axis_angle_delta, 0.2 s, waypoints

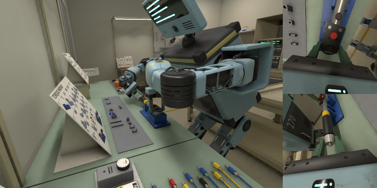R 330 -267 56, -36 82 -45, 78 0 -62, 32. L 330 11 71, 0 1 -100, -100 0 0, 56. Base. Camera 631 651 368, -31 -91 -28, -94 34 -6

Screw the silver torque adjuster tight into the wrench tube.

right position: 0.0 0.2 -0.1; rotation: 0.02 1.00 -0.03 7.8; gripper: 0.0
left position: 0.0 -0.1 0.0; rotation: -0.56 0.19 0.81 0.6; gripper: 4.6
base: 0.0 0.0 0.0
